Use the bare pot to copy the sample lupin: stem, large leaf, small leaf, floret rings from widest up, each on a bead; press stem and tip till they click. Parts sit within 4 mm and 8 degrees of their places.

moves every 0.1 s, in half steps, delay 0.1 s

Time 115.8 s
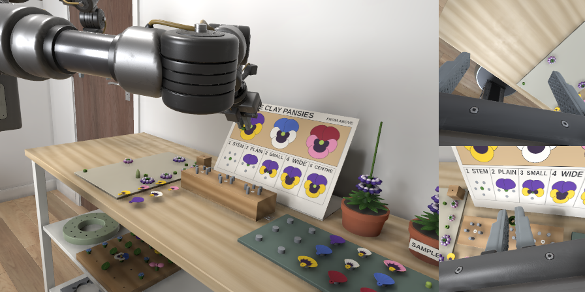C516 R530546458536568564587501450011e495509354 L381530560500600500597500475110e323453538

R619460459499540497500
R618460456499540497500
R619460454500540500500e510490528
R621458455500542500500e513488536
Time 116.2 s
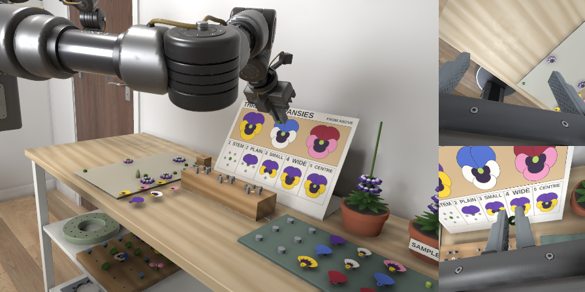C516 R550540451549568554573501432011e497508358 L381530560500600500597500475110e323453538

R622458456501542498500
R620462457499542497500
R621464455498542499500
R621468455498538499500
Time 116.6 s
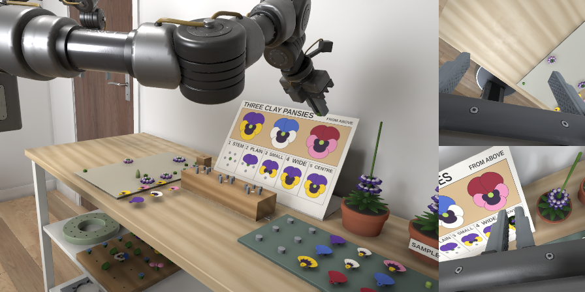C516 R577531440563569536549501413011e500505367 L381530560500600500597500475110e323453538

R621470455499532497500
R613480458499520497500
R604490463
R576508473
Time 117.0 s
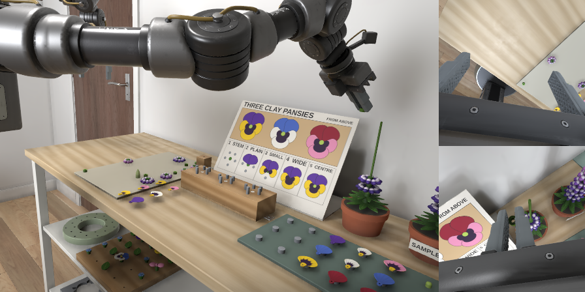C516 R596528433567569529539501408011e501500380 L381530560500600500597500475110e323453538

R547522487
R521520496
hold
hold
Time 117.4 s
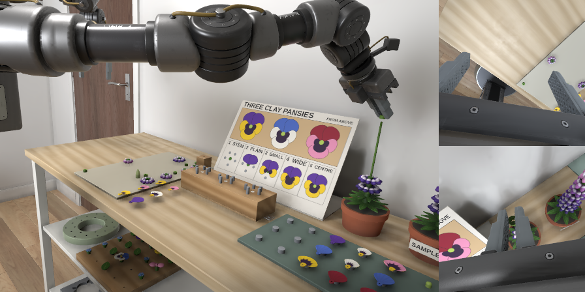C516 R602532432567568529539500408011e502499385 L381530560500600500597500475110e323453538

hold
hold
hold
R499506502
R498510504
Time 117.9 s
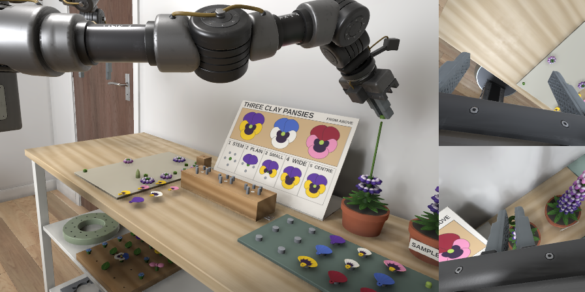C516 R602532432567568529539500408011e502500384 L381530560500600500597500475110e323453538

R498516504
R498516504
R499512502
hold
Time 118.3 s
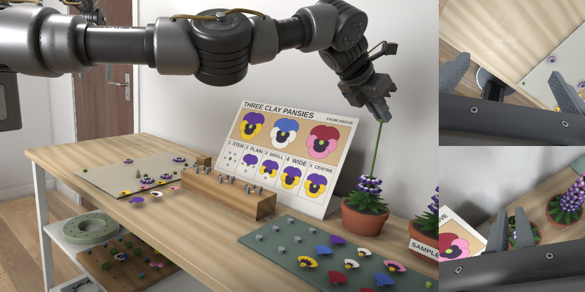C516 R602535432567568528539500408011e502501384 L381530560500600500597500475110e323453538

hold
R498500499
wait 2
R500530500
R500562500
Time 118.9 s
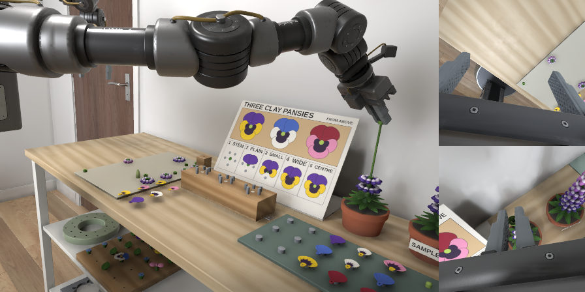C516 R602535432568568529539500408011e502502383 L381530560500600500597500475110e323453538

R500598500
R500614500
R498616499
R497602501
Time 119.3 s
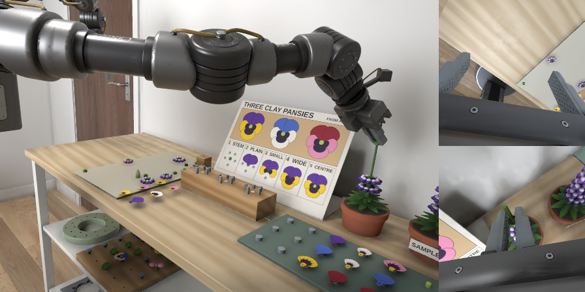C516 R602557432567568528539500408011e501512381 L381530560500600500597500475110e323453538

R497574501
R498550499500500500514
R498524499
hold
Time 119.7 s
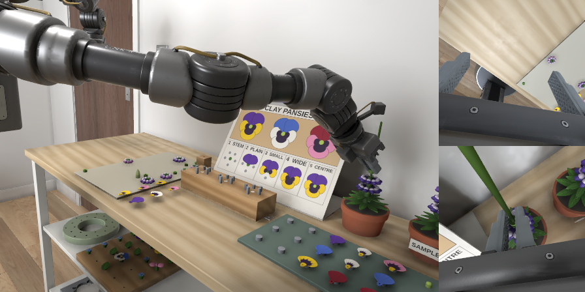C516 R602567432567568528539500408019e500518382 L381530560500600500597500475110e323453538

hold
hold
hold
R482490490
R462480486
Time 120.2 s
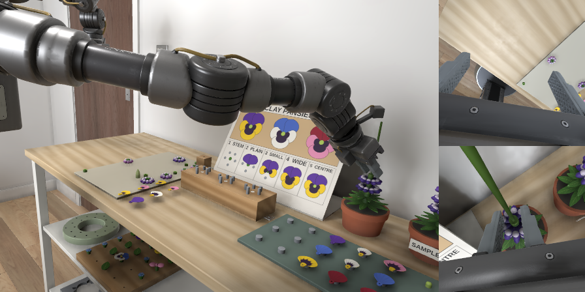C516 R601568432567568528539500408025e500518380 L381530560500600500597500475110e323453538

R438472487
R420472499
R403482520500496500500
R394492542500490500503
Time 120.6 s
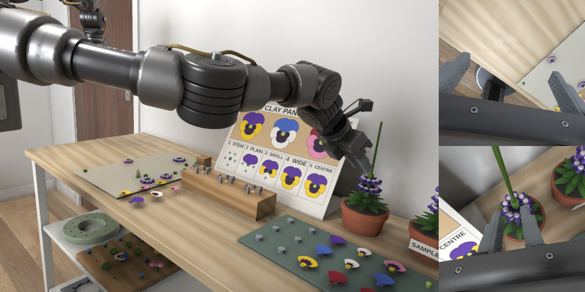C516 R587563431568568529539500408025e498516365 L381530560500600500597500475110e323453538

R390504560499484502500
R392508568499482502511
R396514574501482503500
R399516577502482501508
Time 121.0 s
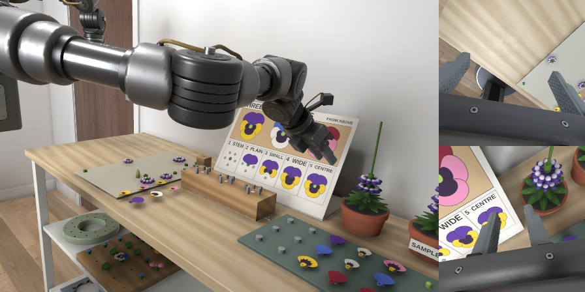C516 R569563442565568534547499412036e497516361 L381530560500600500597500475110e323453538

R400518580500480500500
R398516579500480500508
R400514580499480502500
R399514581499480502508
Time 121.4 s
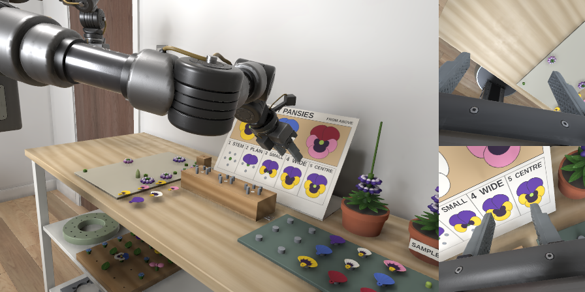C516 R547567458559568543559500419052e497520366 L381530560500600500597500475110e323453538

R402514585500480500500
R402516585500480500507
R403518583500480500500
R404518579500480500500e500524563
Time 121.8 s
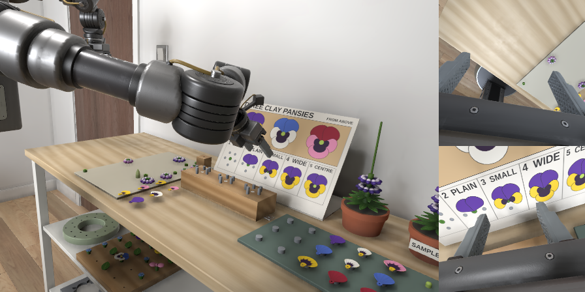C516 R531570472554568550568500427067e498526376 L381530560500600500597500475110e323453538

R404518579500480500500
R408518581500480500500
R411520584499480502500
R414520588500480500500
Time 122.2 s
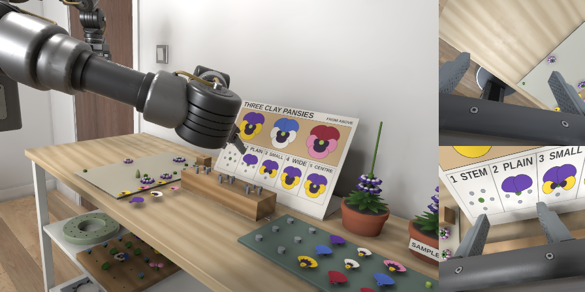C516 R512573488547568556577499436067e497531390 L381530560500600500597500475110e323453538

R416520588502480501500
R416522588502480501500
R417522589500480500500
R418520592500480500500
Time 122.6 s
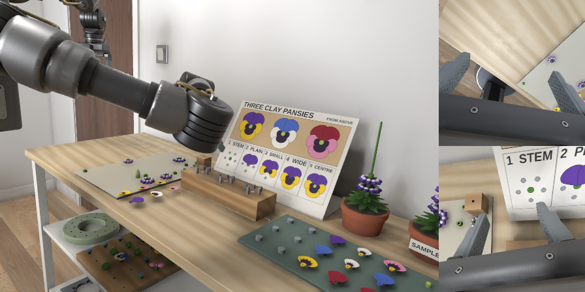C516 R496577505539568562585500447067e493538405 L381530560500600500597500475110e323453538

R418522594500478500500
R419522596500478500500
R420526594500478500500
R424532594502480501500
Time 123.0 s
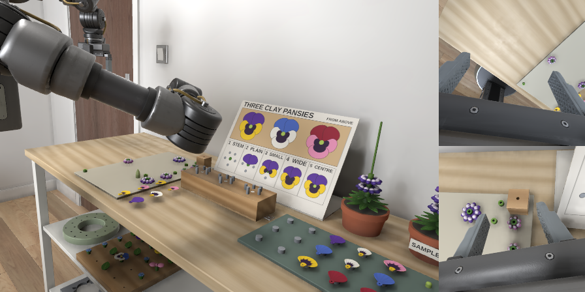C516 R479583526528569567592500461067e487542421 L381530560500600500597500475110e323453538

R433542589502486501500
R446548582
R465550563
R485546541
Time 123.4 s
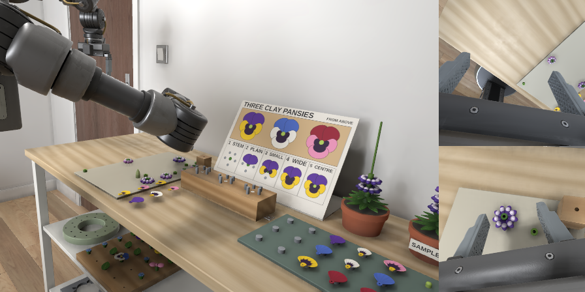C516 R468591541524568569594500467067e478546433 L381530560500600500597500475110e323453538

R496530520
hold
hold
R501500498
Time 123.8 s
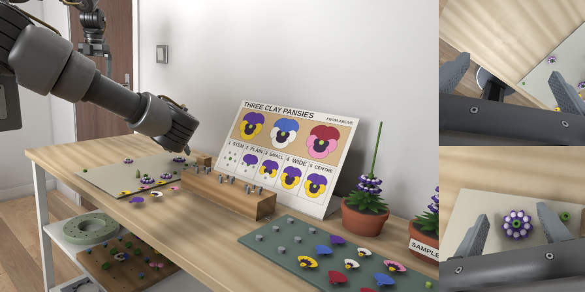C516 R467595544524568569594500467067e476547435 L381530560500600500597500475110e323453538

hold
R501508498
R502518496
R500528496
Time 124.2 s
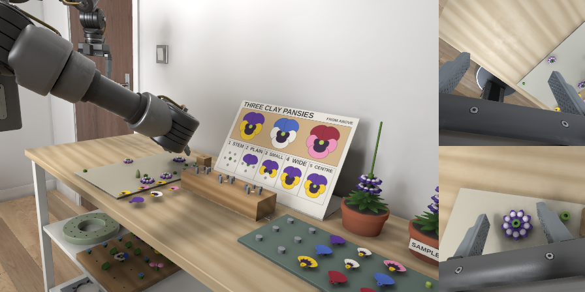C516 R467597544524568569594500467067e476548434 L381530560500600500597500475110e323453538

R499526497
R498522499
R500514500
R500508500
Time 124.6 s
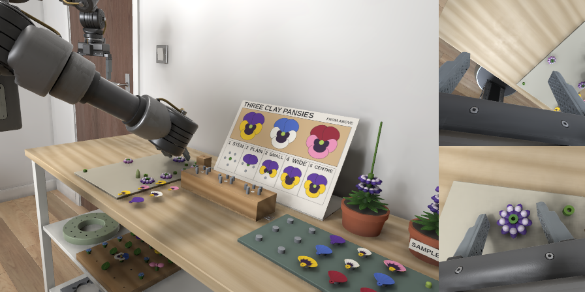C516 R467601544524568569594500467067e475549434 L381530560500600500597500475110e323453538

hold
hold
R500500500500500500477
hold
hold
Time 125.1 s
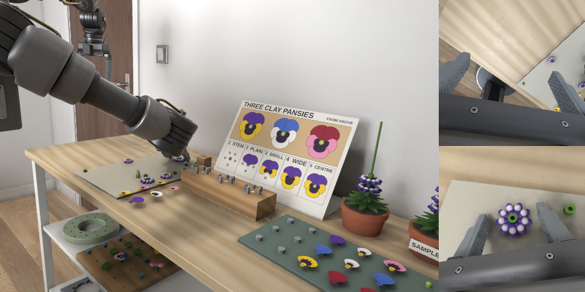C516 R467601544524568569594500467051e475549434 L381530560500600500597500475110e323453538

hold
R501496498
R502478496
R506454492500500500493
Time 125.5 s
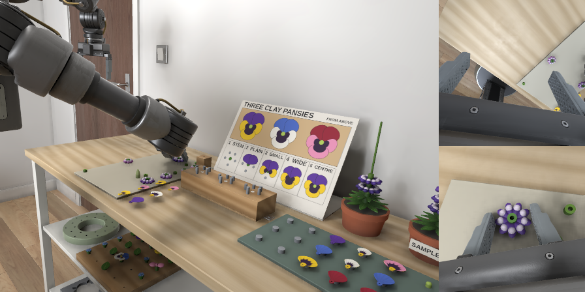C516 R468601543524568569594500467050e475549434 L381530560500600500597500475110e323453538

R520432474500500500504
R536424450500502500500
R553424429500508500500
R562430420498514499500
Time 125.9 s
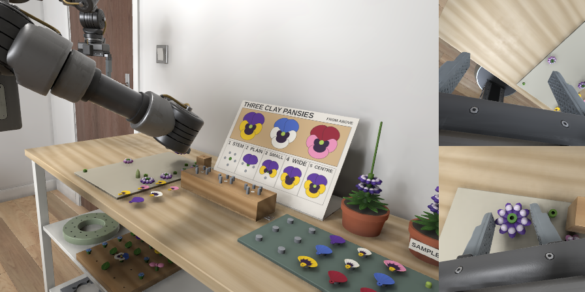C516 R472589537525568569594500466050e482544427 L381530560500600500597500475110e323453538

R568436414498516499500
R572442411498516499500
R575448408499516502500
R577450404499518502500
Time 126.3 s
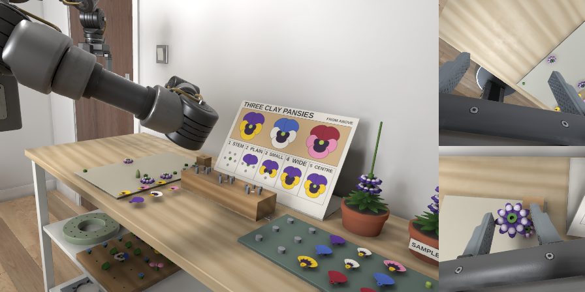C516 R486575519532568566590500456050e490538415 L381530560500600500597500475110e323453538

R579454405500518500500
R579456405498518499500
R579456409498518499500
R582454413499518502500
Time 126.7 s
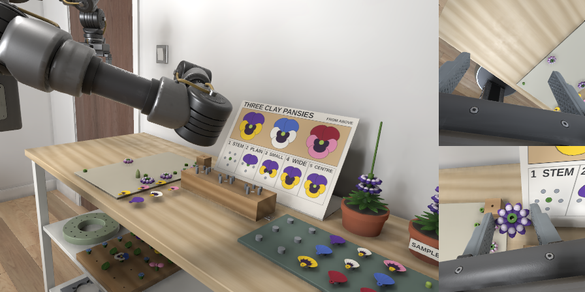C516 R499567503539568562585500447050e496531401 L381530560500600500597500475110e323453538

R586454419500518500500
R585456425500518500500
R580462438498516499500
R577466445500516500500
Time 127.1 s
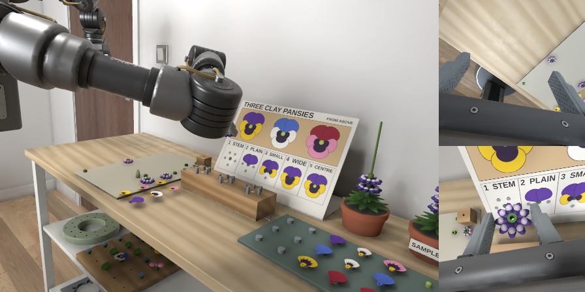C516 R515559487546568557578500437050e499524389 L381530560500600500597500475110e323453538

R580466449500516500500
R590458444500518500500
R596452440500518500500
R600452438500518500500
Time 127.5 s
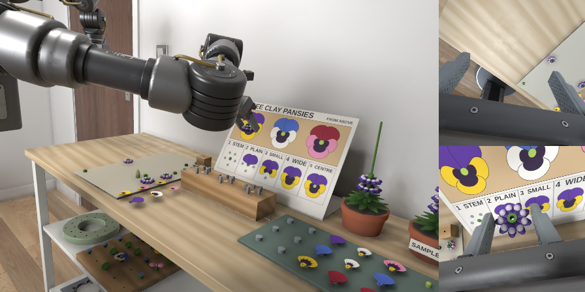C516 R532552477552568552571500429050e500518381 L381530560500600500597500475110e323453538

R598454437500518500500
R598454437500520500500
R599456435498520499500
R599456433499520497500
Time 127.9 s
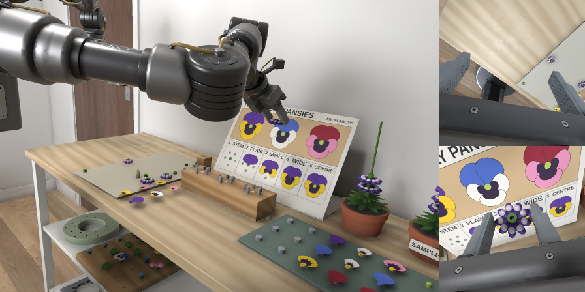C516 R553542464558569544560500420050e500513377 L381530560500600500597500475110e323453538

R598458430501520498500
R599458429501522498500
R598460430500520500500
R600460431498520499500
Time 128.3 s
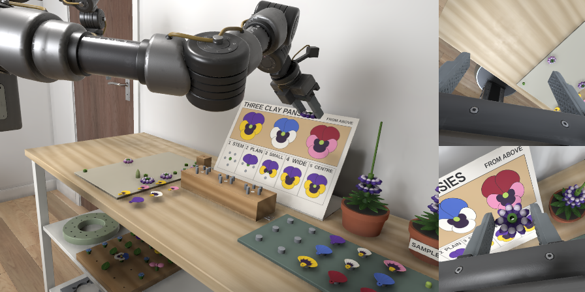C516 R570535452563568537551500414050e501508375 L381530560500600500597500475110e323453538

R599464433499520497500
R601468434499520497500
R598480437
R590494446
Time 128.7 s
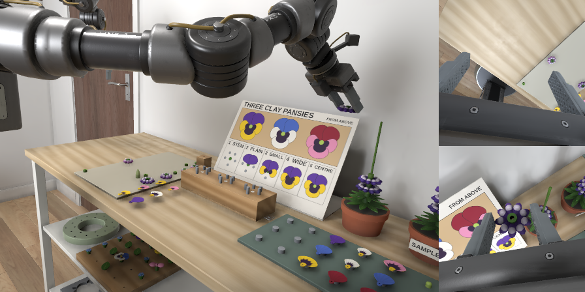C516 R589528439567569529540500408050e501502380 L381530560500600500597500475110e323453538

R566514462
R539524479
R516520494
hold
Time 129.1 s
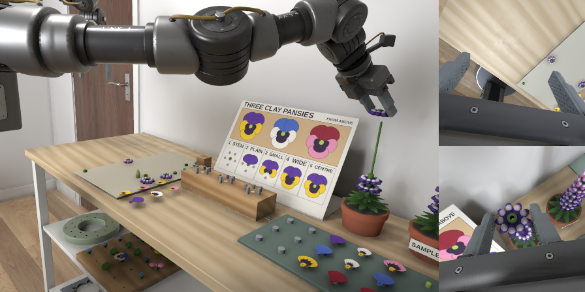C516 R601532432567568528539500408050e502501383 L381530560500600500597500475110e323453538

hold
hold
hold
R502502501
R502504501
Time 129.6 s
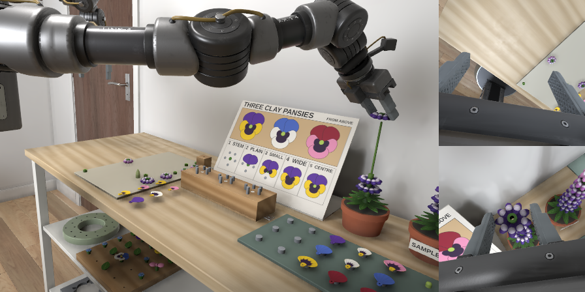C516 R601532432568568528539500408050e502501383 L381530560500600500597500475110e323453538

R502510501
R500514500
hold
hold
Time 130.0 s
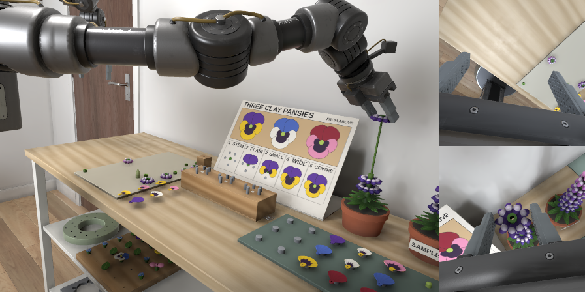C516 R601534432568568528539499408050e502502383 L381530560500600500597500475110e323453538

R500500500
hold
hold
R498528499
R498560499
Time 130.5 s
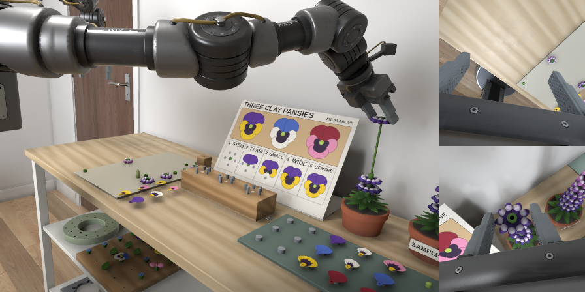C516 R601535432568568528539499408050e502503383 L381530560500600500597500475110e323453538

R500596500
R502612501502500501500
R497614501
R496598500
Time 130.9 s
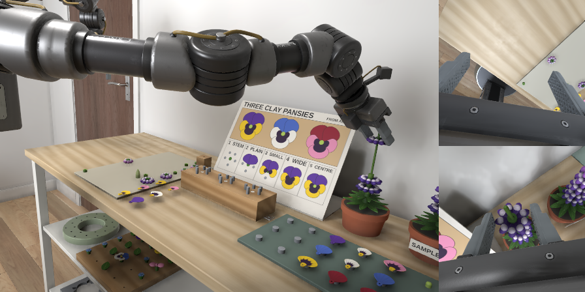C516 R601552432567568528539500408050e501513381 L381530560500600500597500475110e323453538

R494570498
R496544498500500500515
R498522499500500500514
hold
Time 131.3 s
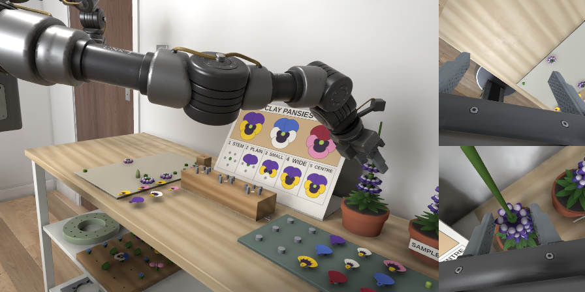C516 R601565432568568528539500408050e500518380 L381530560500600500597500475110e323453538

hold
hold
hold
hold
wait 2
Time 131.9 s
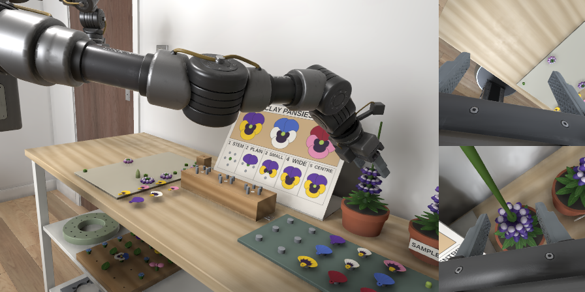C516 R601566432568568529539500408064e500518380 L381530560500600500597500475110e323453538

R481488494
R460476488
R430466486
R408464496500498500500
R392472520500492500500
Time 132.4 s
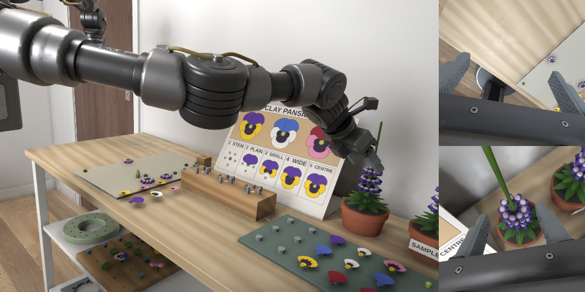C516 R592561430568568528538500408064e498516366 L381530560500600500597500475110e323453538

R386482544499484502493
R386492565499480502500
R390500576499478502485
R394506577499480502500
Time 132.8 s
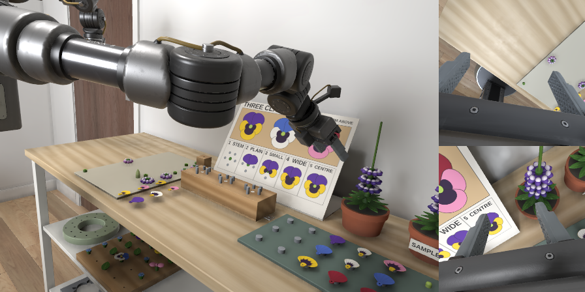C516 R571558439565568535547500412051e497515360 L381530560500600500597500475110e323453538

R399508577499480502492
R400508578500482500500
R402510578500484500491e508514534
R401514576499484502500
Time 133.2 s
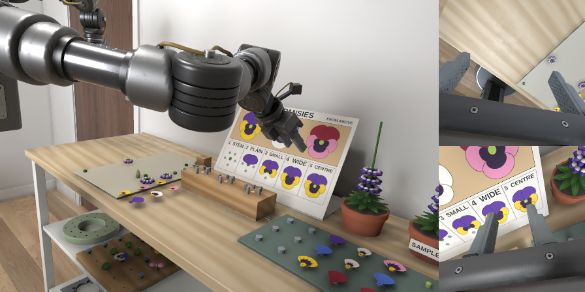C516 R551559454560568542558500418034e497518364 L381530560500600500597500475110e323453538

R400516573499486502494
R395522569500486500500
R395526565500488500500
R392528561502490501500
